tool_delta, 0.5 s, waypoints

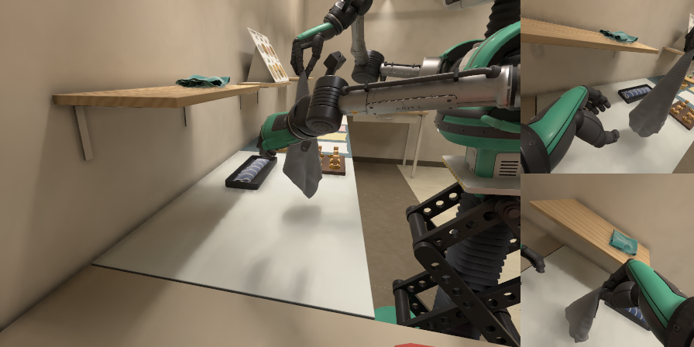R 115 0 807, -13 98 -15, -98 -11 17, 0, tips 14 40 125, 20 50 126, 4 47 125, -12 47 122, -28 49 109. L 65 146 611, 29 64 71, 89 9 -45, 47, tips 15 -16 125, 21 -78 125, 4 -78 125, -13 -78 121, -27 -80 109. Base. Camera 406, 0 33 94, 100 0 0

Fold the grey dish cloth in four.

R500500500500500500501t503522491i499487494m501495497r500500500 L500500500500500500499t500500500i500500500m500500500r500500500l500501500
